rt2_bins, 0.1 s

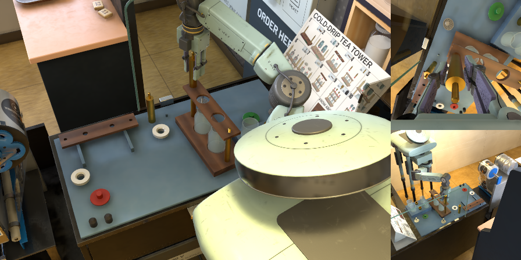R 760 -161 245, 0 0 -100, -95 -32 0, 34. Base. Camera -127 382 1111, 57 -35 -74, -53 -85 0

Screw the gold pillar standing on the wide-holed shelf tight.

0 128 128 129 127 129 174 183 128 128 128
